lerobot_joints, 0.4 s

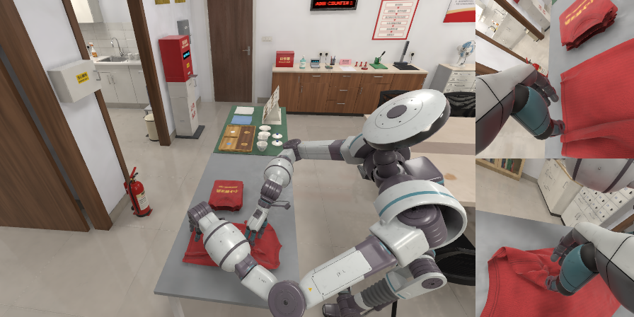R joints 84 42 -76 123 -132 60 -152, 586 34 98, 3 4 -100, 60 80 5, 34, tips 22 32 153, 30 86 155, 6 87 154. L joints 83 24 -52 79 61 -68 -32, 879 45 110, 20 14 -97, -40 92 5, 44, tips 22 -26 153, 30 -90 154, 5 -90 154. Torso joints 452. Base. Camera 544 809 1075, 13 -82 -55, -99 -14 -2
{"right_j1.pos": 84.2, "right_j2.pos": 41.6, "right_j3.pos": -75.7, "right_j4.pos": 123.3, "right_j5.pos": -131.7, "right_j6.pos": 60.0, "right_j7.pos": -151.7, "right_grip.pos": 29, "right_thumb_x.pos": 21.6, "right_thumb_y.pos": 31.9, "right_thumb_z.pos": 152.9, "right_index_x.pos": 29.9, "right_index_y.pos": 86.1, "right_index_z.pos": 154.5, "right_middle_x.pos": 5.6, "right_middle_y.pos": 87.0, "right_middle_z.pos": 154.3, "left_j1.pos": 83.5, "left_j2.pos": 24.4, "left_j3.pos": -52.3, "left_j4.pos": 78.7, "left_j5.pos": 60.7, "left_j6.pos": -67.8, "left_j7.pos": -31.9, "left_grip.pos": 37, "left_thumb_x.pos": 21.6, "left_thumb_y.pos": -25.9, "left_thumb_z.pos": 153.1, "left_index_x.pos": 29.9, "left_index_y.pos": -89.9, "left_index_z.pos": 154.3, "left_middle_x.pos": 5.4, "left_middle_y.pos": -90.3, "left_middle_z.pos": 154.2, "t1.pos": 451.6, "forward.pos": 0.0, "left.pos": 0.0, "turn_left.pos": 0.0}

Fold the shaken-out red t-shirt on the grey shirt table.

{"right_j1.pos": 83.7, "right_j2.pos": 38.4, "right_j3.pos": -78.0, "right_j4.pos": 118.8, "right_j5.pos": -130.8, "right_j6.pos": 58.2, "right_j7.pos": -156.2, "right_grip.pos": 26, "right_thumb_x.pos": 21.5, "right_thumb_y.pos": 30.2, "right_thumb_z.pos": 152.7, "right_index_x.pos": 28.9, "right_index_y.pos": 85.4, "right_index_z.pos": 154.5, "right_middle_x.pos": 6.6, "right_middle_y.pos": 86.6, "right_middle_z.pos": 154.3, "left_j1.pos": 83.5, "left_j2.pos": 24.4, "left_j3.pos": -52.3, "left_j4.pos": 78.7, "left_j5.pos": 60.7, "left_j6.pos": -67.8, "left_j7.pos": -31.9, "left_grip.pos": 37, "left_thumb_x.pos": 21.8, "left_thumb_y.pos": -25.7, "left_thumb_z.pos": 153.1, "left_index_x.pos": 29.9, "left_index_y.pos": -90.2, "left_index_z.pos": 154.3, "left_middle_x.pos": 5.4, "left_middle_y.pos": -90.4, "left_middle_z.pos": 154.2, "t1.pos": 451.6, "forward.pos": 0.0, "left.pos": 0.0, "turn_left.pos": 0.0}
